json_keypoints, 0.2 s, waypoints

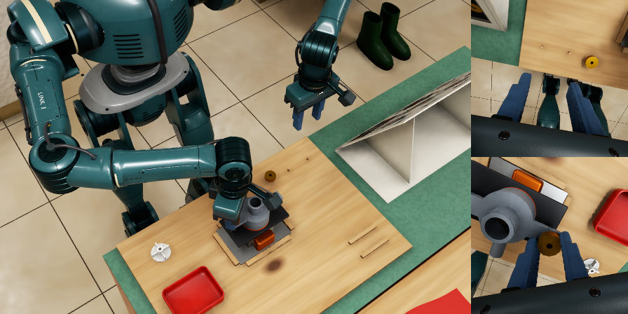R 513 -60 140, 0 0 -100, 62 -78 0, 26. L 416 211 173, 0 0 -100, -1 -100 0, 44. Base. Camera 959 -367 1103, -48 34 -81, 57 82 0
{"right": {"points": [513.8, -59.7, 259.7, 499.1, -41.6, 139.8, 527.6, -77.4, 139.6]}, "left": {"points": [415.6, 210.7, 292.8, 415.4, 178.6, 172.9, 415.8, 242.5, 172.8]}, "base": [0.0, 0.0, 0.000]}

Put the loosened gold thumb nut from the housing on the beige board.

{"right": {"points": [513.7, -59.6, 262.7, 502.1, -45.5, 142.7, 524.7, -73.5, 142.7]}, "left": {"points": [415.1, 209.9, 292.3, 415.3, 177.6, 172.4, 415.6, 241.5, 172.2]}, "base": [0.2, 0.5, 0.000]}
